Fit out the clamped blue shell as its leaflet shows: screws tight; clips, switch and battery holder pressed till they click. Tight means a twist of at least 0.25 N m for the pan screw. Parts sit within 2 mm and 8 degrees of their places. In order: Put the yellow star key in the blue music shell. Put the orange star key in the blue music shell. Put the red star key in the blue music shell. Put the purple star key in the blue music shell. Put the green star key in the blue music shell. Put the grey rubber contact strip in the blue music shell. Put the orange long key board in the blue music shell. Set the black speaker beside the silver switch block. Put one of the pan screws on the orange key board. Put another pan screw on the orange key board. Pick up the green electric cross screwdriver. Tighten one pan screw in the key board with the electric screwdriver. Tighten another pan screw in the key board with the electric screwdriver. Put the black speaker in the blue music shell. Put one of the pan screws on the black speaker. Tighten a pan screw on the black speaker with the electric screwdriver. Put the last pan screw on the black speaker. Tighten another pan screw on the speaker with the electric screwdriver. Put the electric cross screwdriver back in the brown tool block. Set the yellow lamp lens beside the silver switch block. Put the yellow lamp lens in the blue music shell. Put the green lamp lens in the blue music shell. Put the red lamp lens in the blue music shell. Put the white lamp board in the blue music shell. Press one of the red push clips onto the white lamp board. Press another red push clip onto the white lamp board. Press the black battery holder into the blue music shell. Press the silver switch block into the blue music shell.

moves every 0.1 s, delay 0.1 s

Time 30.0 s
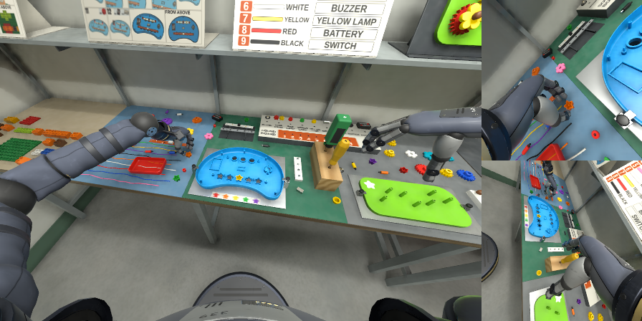C549 R581568305500600500428500570096t515488623i521606624m504606625r487607622l472604602e635538221 L441625370500600500463500407025t515473624i524433625m506433626r490460566l479461560e381575285 E500549

hold
L501501500
hold
hold
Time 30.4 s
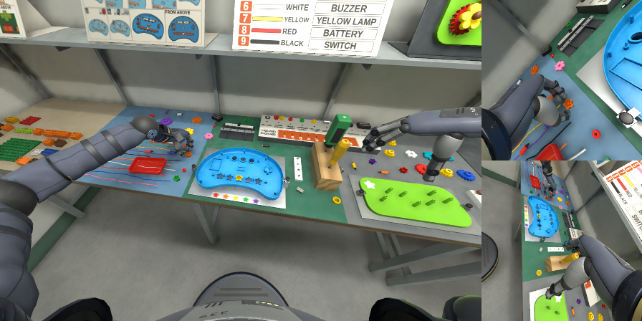C549 R581568305500600500428500570096t515488623i521606624m504606625r487607622l472604602e635538221 L441626370500600500464500407025t515473624i524433625m506433626r490460566l479461560e382575285 E500549

hold
hold
L502501501500497500500
L504502502500495500500e503499504
L504505501e502499503
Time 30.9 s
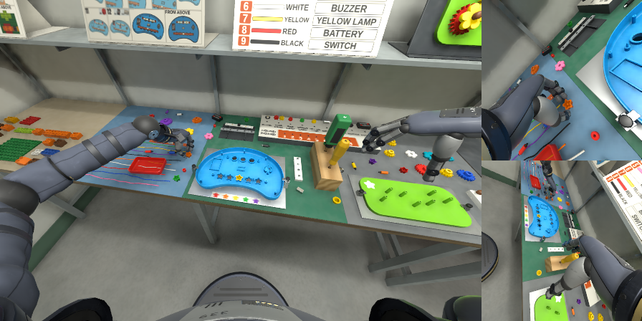C549 R581568305500600500428500570096t515488623i521606624m504606625r487607622l472604602e635538221 L442627370500600500466500406025t515473624i524433625m506433626r490460566l479461560e382575285 E500549

L501507501
L500507500
L500505500
hold
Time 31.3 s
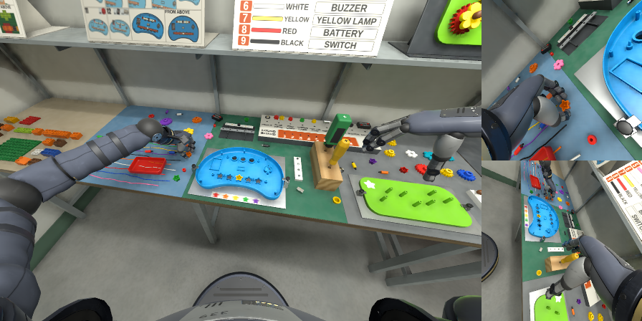C549 R581568305500600500428500570096t515488623i521606624m504606625r487607622l472604602e635538221 L442630371500600500468500405025t515473624i524433625m506433626r490460566l479461560e383576286 E500549

L500501500
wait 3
Lt500496500i500504500m500506500
hold
Lt500496500i500504500m500506500
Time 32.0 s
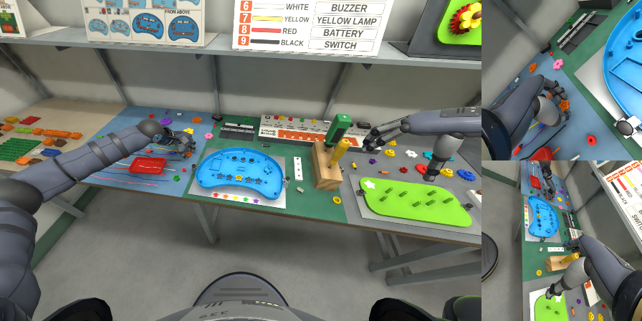C549 R581568305500600500428500570096t515488623i521606624m504606625r487607622l472604602e635538221 L442630371500600500468500405023t515473624i524434625m506434626r490460566l479461560e383576286 E500549

Lt500501500i500505500m500500499
L500496500i500505500
L500490500500499500500t500496499i499500500m500503499
L502481499t501493498i499499499m500504499r500500498l500499498
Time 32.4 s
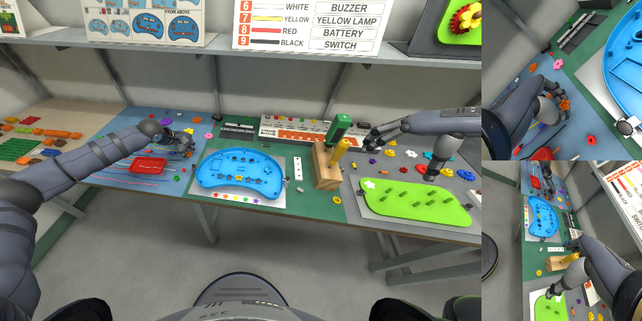C549 R581568305500600500428500570096t515488623i521606624m504606625r487607622l472604602e635538221 L442629371500600500468500405020t515473625i524439626m506437625r490460566l479461560e383575286 E500549

L506472496500498500500r500500497l500500497
L513468491500497501500t500494499i500501499
L523471486500497501500t499496499r500500497l500500498
L531478480500497500500i500502500r500499498l500499498
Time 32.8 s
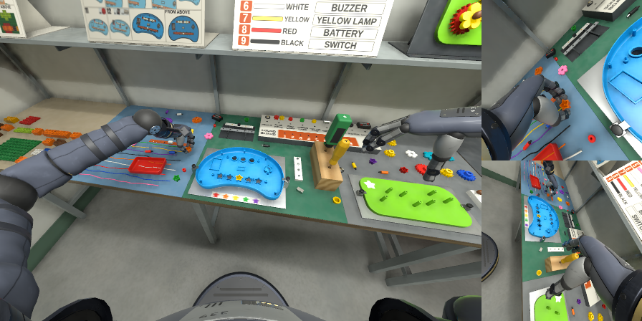C549 R581568305500600500428500570096t515488623i521606624m504606625r487607622l472604602e635538221 L445619369500600500471500404018t516471624i523437625m506438625r490460563l479461557e382572287 E500549

L534485475500497500500
L536491473500498500500e509498510
L536496474499497500500
L536498475499497500500
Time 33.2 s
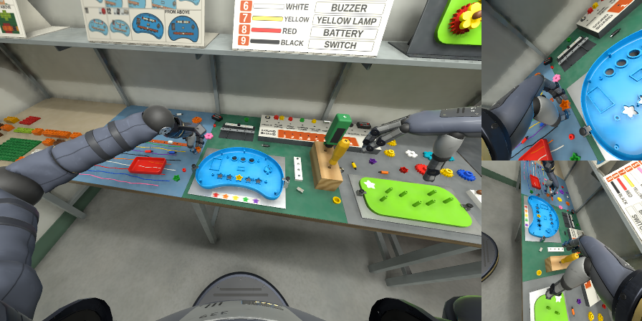C549 R581568305500600500428500570096t515488623i521606624m504606625r487607622l472604602e635538222 L459612359500600501475501403018t515471624i524437625m506438625r490459561l478460555e385571290 E500549

L537499474500497500500
L536501473500497500500
L535504474500497500500
L533509477
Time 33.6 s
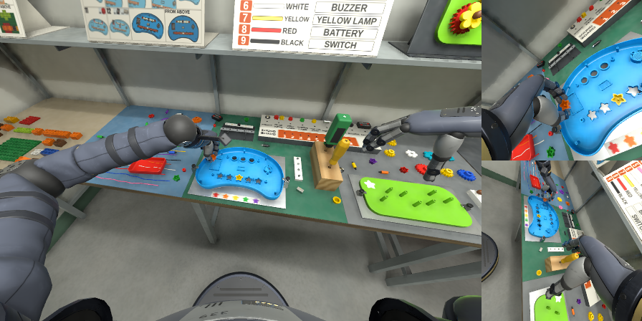C549 R581568305500600500428500570096t515488623i521606624m504606625r487607622l472604602e635538222 L475611347500600501479500402018t515471624i524437625m506438625r490459561l478460555e393574296 E500549

L529514479499498500500
L521517484499498500500e518510507
L512517491500498500500e511508503
L505515495e505507500
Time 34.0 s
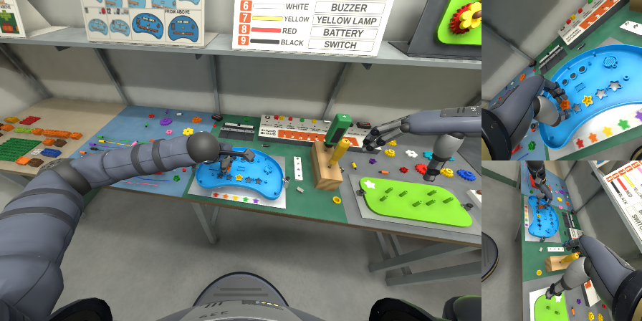C549 R581568305500600500428500570096t515488623i521606624m504606625r487607622l472604602e635538221 L487616339500600500483500402018t515471624i524437625m506438625r490459561l478460555e403578301 E500549

L502511498
L500505500
L500502500
hold
